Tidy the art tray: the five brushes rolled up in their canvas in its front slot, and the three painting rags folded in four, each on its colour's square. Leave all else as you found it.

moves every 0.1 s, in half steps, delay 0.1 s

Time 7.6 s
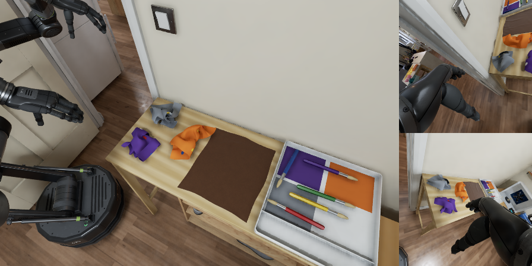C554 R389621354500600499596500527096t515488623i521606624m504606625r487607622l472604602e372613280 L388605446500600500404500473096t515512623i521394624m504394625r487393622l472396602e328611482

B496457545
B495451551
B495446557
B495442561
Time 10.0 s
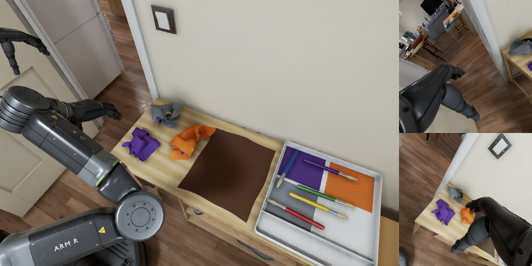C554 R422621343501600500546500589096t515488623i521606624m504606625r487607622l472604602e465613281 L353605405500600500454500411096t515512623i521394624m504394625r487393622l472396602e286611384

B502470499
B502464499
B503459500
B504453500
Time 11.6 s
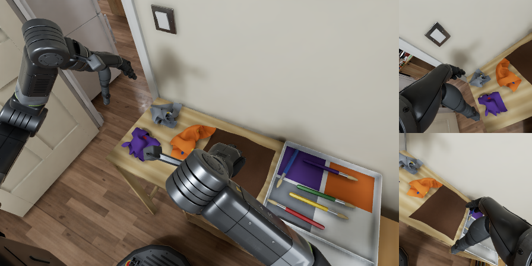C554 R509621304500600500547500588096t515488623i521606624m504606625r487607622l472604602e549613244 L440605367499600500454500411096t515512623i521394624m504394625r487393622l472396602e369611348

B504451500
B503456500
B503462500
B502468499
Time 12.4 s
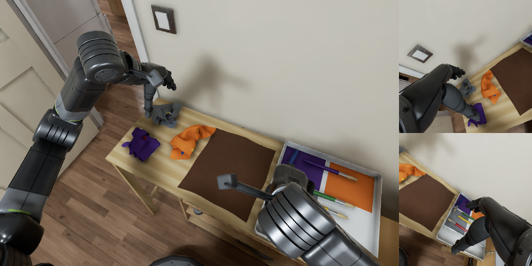C554 R537621291500600500547500588096t515488623i521606624m504606625r487607622l472604602e579613231 L469605354499600500453500412096t515512623i521394624m504394625r487393622l472396602e400611334

hold
hold
hold
hold
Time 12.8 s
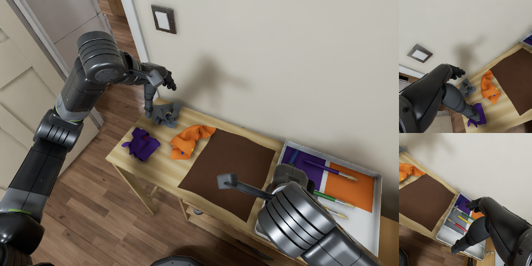C554 R537621292500600500547500588096t515488623i521606624m504606625r487607622l472604602e580613230 L469605355500600500453500411096t515512623i521394624m504394625r487393622l472396602e401611334

hold
hold
hold
hold
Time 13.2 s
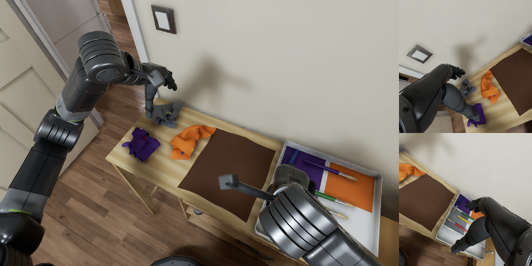C554 R538621291500600500547500588096t515488623i521606624m504606625r487607622l472604602e580613230 L470605355499600500453500412096t515512623i521394624m504394625r487393622l472396602e401611334

Rm500498500
Ri498500500m500481499r500489501l500498501
Ri496500500m500456485r500458494l502476507
Ri495500500m502445462r502436467l506446496
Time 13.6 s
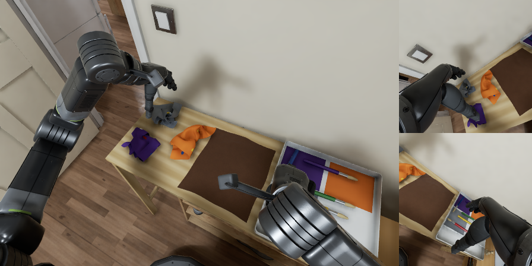C554 R538621292500600500547500588096t515488623i520606624m504594625r487600622l472603603e580613230 L469605355499600500453500412096t515512623i521394624m504394625r487393622l472396602e401611334

Rm502458456r503448447l507439468
Ri498500500m502482468r502476456l504462454
Rl502488463
Rm500499494l500500483
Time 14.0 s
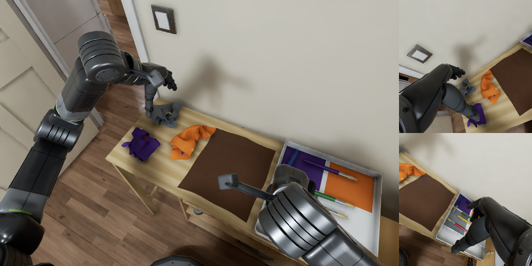C554 R538621292500600500547500588071t515488623i516604624m506544580r490539572l478538570e580613230 L469605355499600500453500412096t515512623i521394624m504394625r487393622l472396602e401611334

Ri500499500m500500496r500501495l501500494
R506508500t500506501i500494501e504500488
R520524501t500511501i500489501e511498466
R536544504500502500500t500512501i499485498e519494442
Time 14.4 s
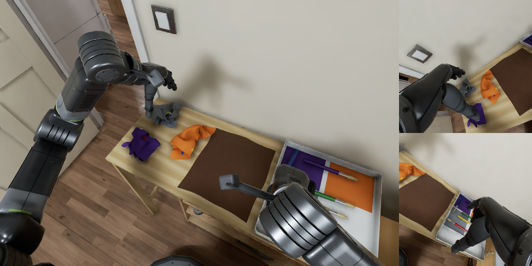C554 R539622292500600500547500588066t515491624i516601625m506544575r490540567l479539559e581613229 L469605355499600500453500412096t515512623i521394624m504394625r487393622l472396602e401611334

R546560505t500511499i499486492e517498434
R553566506500504500500t500511494i500487485
R555566506t500513485i501489485
R553566506502502499500t501511484i502490491
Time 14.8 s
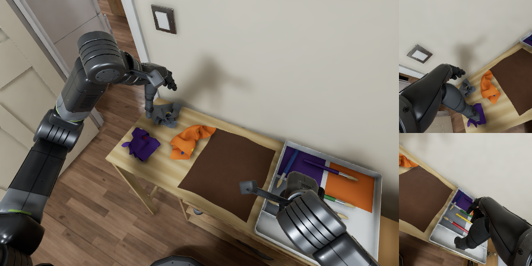C554 R549635294500600499549501587040t515507621i515581614m506544575r490540566l479539559e584614217 L469605354499600500453500412096t515512623i521394624m504394625r487393622l472396602e401611334

R553568506502502499500t501508488i501495497
R553570504502502499500i500497500
R553570504502504499500t500503498i500497499
R551568507t500505499
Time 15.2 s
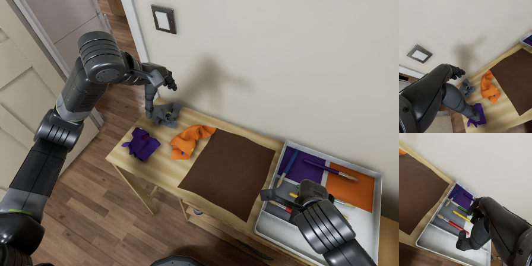C554 R561651295500600500550500587026t517517607i516574608m506544575r490540566l479539559e585619206 L469605355499600500453500412096t515512623i521394624m504394625r487393622l472396602e401611334

R551566507500502500500t500506499i501494498m500500498r500500499l500500499
R548562508500502500500t500502500i500499500m500499500r501500500l500500501
R543558508502502499500t500501500i500498500m500499500r500500499l500501500
R536548506502502499500t500507498i501493498m500500498r500500498l500501498
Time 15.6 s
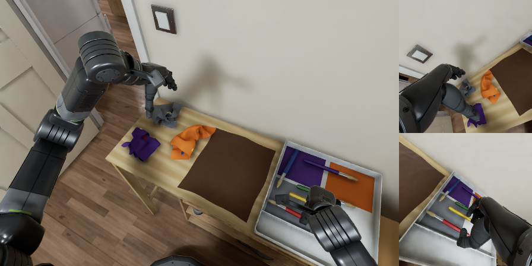C554 R572666297500600500551500586019t516522606i517570607m506543574r490540566l479539559e584623201 L470605355499600500453500412096t515512623i521394624m504394625r487393622l472396602e401611334

R527534503t501500500i500500501m500501500r499500500l501500500
R515520501500502500500t500499501i499503501m500500501r500500501l500499501
Rl500500501
hold
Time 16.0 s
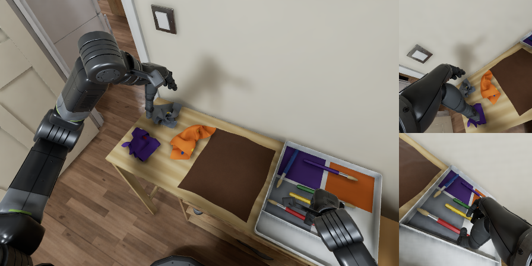C554 R578673298500600500552500585018t517523606i517570608m506543574r490540566l479539559e584626200 L470605354499600500453500412096t515512623i521394624m504394625r487393622l472396602e401611334

Ri500501500
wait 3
R496494499
hold
hold
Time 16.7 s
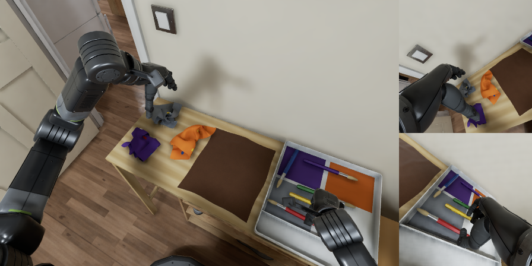C554 R577672298500600500553500585020t516523607i517571608m506543575r490540566l478540559e584626200 L470605355499600500453500412096t515512623i521394624m504394625r487393622l472396602e401611334

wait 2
Rt501498505i500504507m500500505
Rt501488514i501515516m499503523
Rt501476517i504527516m499526543
Rt499471511i505527508m500558543
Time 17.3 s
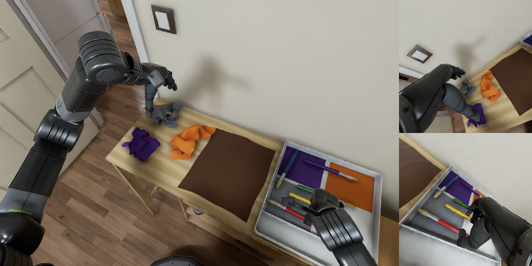C554 R577672298500600500553500585026t517519613i517577616m506543582r490540566l478540559e584626200 L470605355499600500453500412096t515512623i521394624m504394625r487393622l472396602e401611334

Rt500476503i505515502m501559526
Rt498488499i504505500m501535507
Ri502503500m501514500
hold
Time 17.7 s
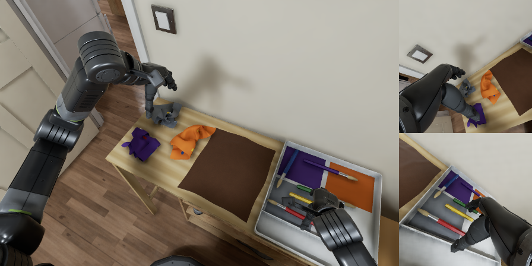C554 R577672298500600500553500585096t517489623i522604625m506602626r490540566l478540559e584626200 L470605355499600500453500412096t515512623i521394624m504394625r487393622l472396602e401611334

Rt499503501i500497501m500497500
R497506499t499509501i500491501m500489500
R496514499t500514501i500486501
R494518500t500513501m500489500
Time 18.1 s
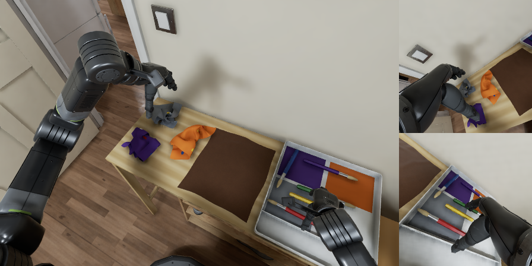C554 R577673298500600500553500585094t515492624i523601626m506600626r490540566l478540559e583626200 L470605354499600500453500412096t515512623i521394624m504394625r487393622l472396602e401611334

R492520501502498499500t500510500i501491500m500489500
R492522501t500511500i500490500m500488500
R491522499t500510500i500489500m500488500
R494520500t500510500i500490500m500488500
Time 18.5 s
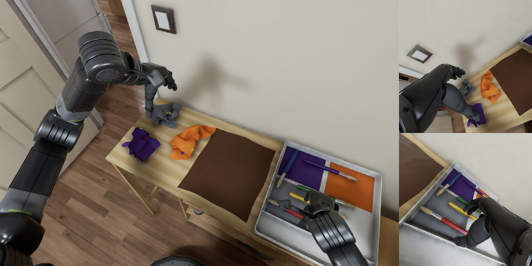C554 R576678298500600500552500586064t515507625i524586626m506586626r490540566l478540559e583628200 L470605355499600500453500412096t515512623i521394624m504394625r487393622l472396602e401611334

R494518500t500509500i500489500m500488500
R494514500t500509500i500495500m500494500
R496508499499498498500t500504500i500494500m500496500
Rt500503500
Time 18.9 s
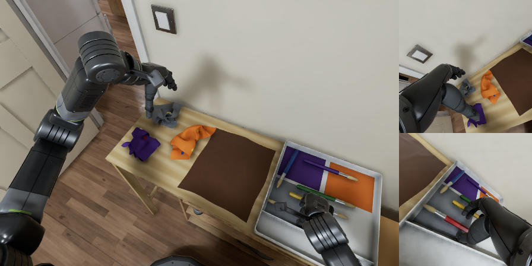C554 R575682299500600501552500586039t515519625i524574626m506572626r490540566l478540559e582630201 L470605355499600500453500412096t515512623i521394624m504394625r487393622l472396602e401611334

R497498499500500500500t500503499i500496499m500497499
Rt501512497i499493498m500494498r500500498l500500499
R499498498t500503499i500498499m500498499r499500500l500499500
Rt500501500r500500501
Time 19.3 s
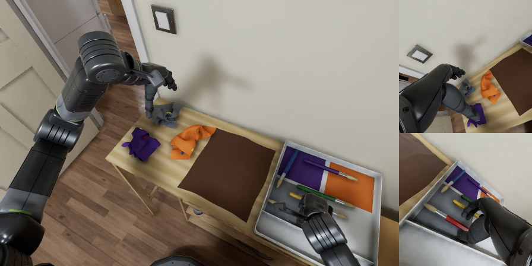C554 R575683299500600500551500586029t515524624i523569625m506569625r490540566l478540559e582630201 L470605354499600500453500412096t515512623i521394624m504394625r487393622l472396602e401611334

R500502500t500499501i500501501m500500501r500500501
R500506500t500506499i500497500m500497499r500500498l501501498
R500508500t500501500i500500501m500499500r500500499l501500500
R500508500t499498500m500502500r500500501
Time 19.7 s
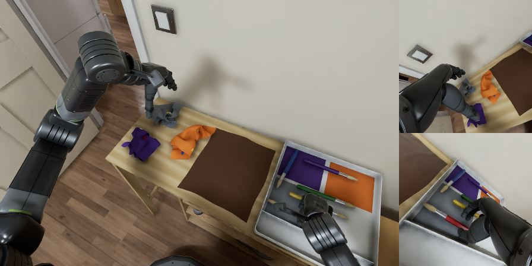C554 R575683299500600500551500586025t516527624i523567625m506567625r490540566l478539559e582630201 L470605355499600500453500412096t515512623i521394624m504394625r487393622l472396602e401611334

R498508501t499496501m500503501r500500501
R498506501i500501500l500500501
R500506500
R500506500
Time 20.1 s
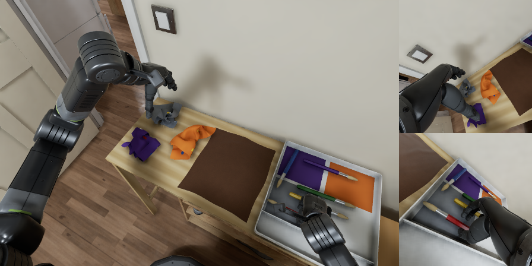C554 R575686299500600500551500586028t515526624i523568626m506568625r490540566l479539559e582631201 L470605355499600500453500412096t515512623i521394624m504394625r487393622l472396602e401611334

R500506500
R497498499
Rt501500500
hold
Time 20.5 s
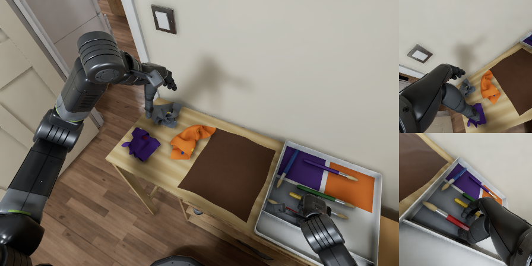C554 R575686299500600500551500586028t515525624i523568626m506569625r490540566l479539560e582632201 L469605354499600500453500412096t515512623i521394624m504394625r487393622l472396602e401611334

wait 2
Ri501501500
Rt500504500i500495500m500496500
hold
Rt500504500i500495500m500495500
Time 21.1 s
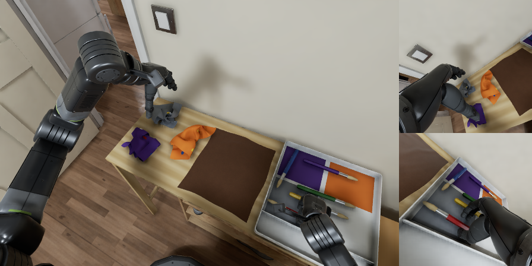C554 R575686299500600500551500586025t515527624i524566626m506567625r490540566l479539560e582632201 L470605355499600500453500412096t515512623i521394624m504394625r487393622l472396602e401611334

Rt500504500i500494500m500495500
Rt500504500i500495500m500495500
Ri500494500m500495500
Rt500504500i500494500m500495500
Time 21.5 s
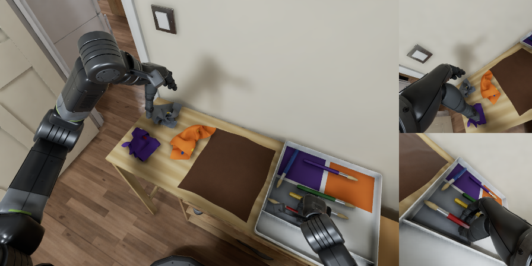C554 R575686299500600500551500586014t515531624i524560626m506561625r490540566l479539560e582632201 L470605355499600500453500412096t515512623i521394624m504394625r487393622l472396602e401611334

R499496498t500499500i500499499m500495500
R499490496t500502499i499498499m500499499
R499482498t500507498i499497499m500499499r500500499l500500499
R498474501t500510498i499495499m500498498r500500497l501500497
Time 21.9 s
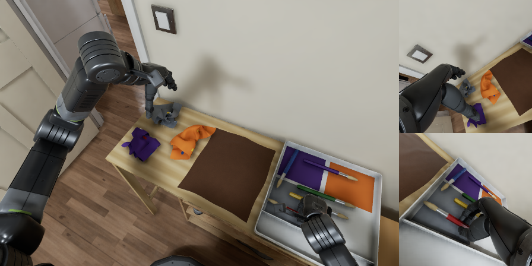C554 R575685299500600500551500586011t515531624i523557625m506557625r490540566l479539560e582631201 L470605355499600500453500412096t515512623i521394624m504394625r487393622l472396602e401611334

R497470499t501509498i499495499m500497499
R497470499t500497501i501500500m500500501r500500501l500500501
R498470501t499499502i501498501m500498501
R498472501t499499502i501498501m500497501
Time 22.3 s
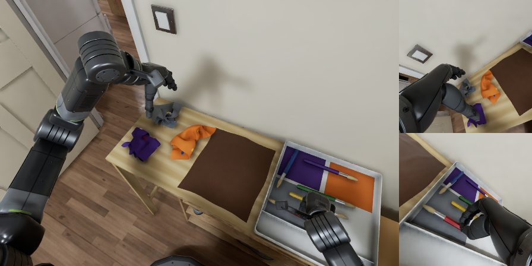C554 R575679299500600500551500586002t516538623i523554625m506556625r490540565l479539558e582629201 L470605354499600500453500412096t515512623i521394624m504394625r487393622l472396602e401611334

R497476499t500503500i500496500m500495500
R499482498t500505500m500496500
R499488498t500502500m500500499
Rt500506498i499497499m500499499r500500499l501500499
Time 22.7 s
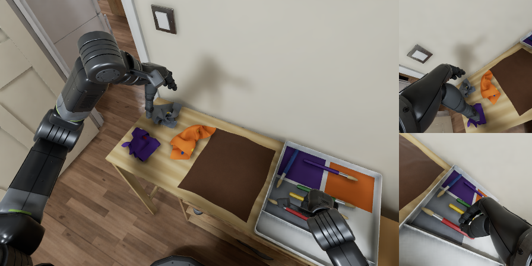C554 R576675299500600500551500586000t515540624i524550625m506551625r490540566l478539559e583628201 L470605355499600500453500412096t515512623i521394624m504394625r487393622l472396602e401611334

Rt501510496i499495498m500496498r500500497l501500497
Rt501512496i498494498m500494498
Rt501510497r500500497l501500497
R497500499t501508497i499496498m499497498
